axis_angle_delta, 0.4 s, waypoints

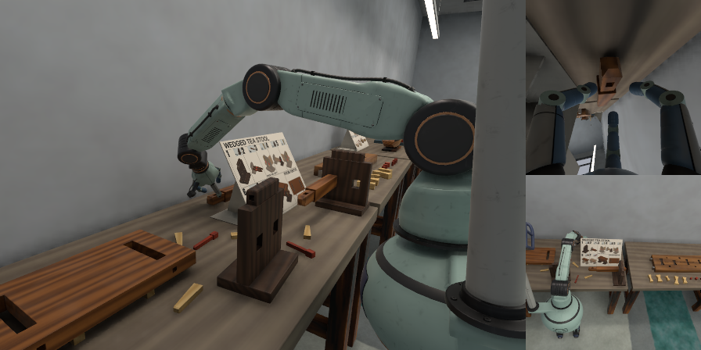R 695 -234 67, 22 -68 -70, 86 -21 47, 54, tips 0 -35 147, 31 17 146, -31 17 147. Base. Camera -21 584 399, 51 -83 -25, -85 -53 4

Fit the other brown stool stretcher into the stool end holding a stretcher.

position: -0.1 -0.2 -2.8; rotation: -0.15 0.77 0.63 0.1; gripper: 5.4; thumb: 0.0 0.0 0.0; index: 0.0 0.0 0.0; middle: 0.0 0.0 0.0
base: 0.0 0.0 0.0
